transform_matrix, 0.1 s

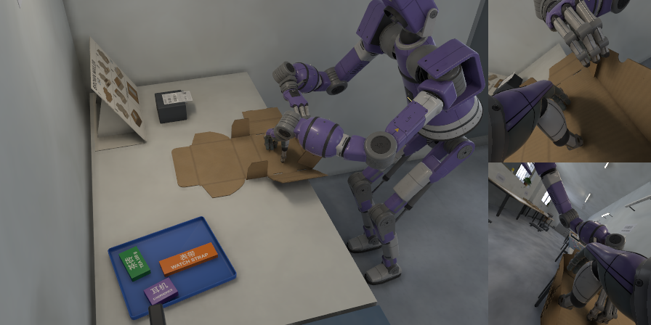R 429 -58 73, 1 47 -88, 0 88 47, 53, tips 14 13 124, 21 81 126, 4 82 125, -12 83 122. L 542 4 17, 1 1 -100, -5 100 1, 66, tips 15 -7 124, 21 -92 125, 4 -84 125, -12 -86 122. Base. Camera 1015 1231 1063, -21 -74 -64, -96 27 0
right matrix: -1.000 0.001 0.006 0.429 0.004 0.882 0.471 -0.058 -0.005 0.471 -0.882 0.073; gripper: 0.053; thumb: 0.014 0.013 0.124; index: 0.021 0.081 0.126; middle: 0.004 0.082 0.125; ring: -0.012 0.083 0.122
left matrix: -0.999 -0.054 0.007 0.542 -0.054 0.999 0.008 0.004 -0.007 0.008 -1.000 0.017; gripper: 0.066; thumb: 0.015 -0.007 0.124; index: 0.021 -0.092 0.125; middle: 0.004 -0.084 0.125; ring: -0.012 -0.086 0.122
base: 0.000 0.000 0.000

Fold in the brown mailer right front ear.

right matrix: -1.000 0.000 -0.001 0.429 -0.001 0.882 0.471 -0.059 0.000 0.471 -0.882 0.072; thumb: 0.015 0.014 0.124; ring: -0.012 0.082 0.122
left matrix: -0.998 -0.056 -0.003 0.541 -0.056 0.998 0.032 0.007 0.001 0.032 -0.999 0.008; gripper: 0.049; thumb: 0.016 -0.022 0.123; index: 0.021 -0.081 0.125; middle: 0.004 -0.081 0.125; ring: -0.012 -0.087 0.122
